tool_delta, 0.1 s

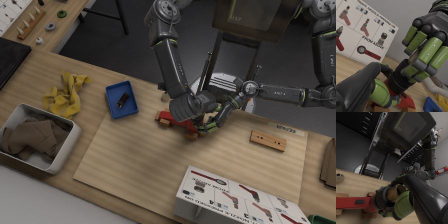R 81 757 360, -1 100 0, 70 0 71, 48, tips 15 14 124, 24 79 125, 5 75 125, -10 43 56, -22 42 51. L 82 834 361, -94 34 7, 7 0 100, 53, tips 15 -13 124, 25 -80 126, 6 -82 124, -10 -43 56, -22 -42 51. Camera 962, -4 91 42, 100 4 0

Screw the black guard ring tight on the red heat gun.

R500500501499500520486t501509499i500495499m500496499r500499500l500500500 L500500501500500500485t501479497i500510499m500510498r500500500l501500501
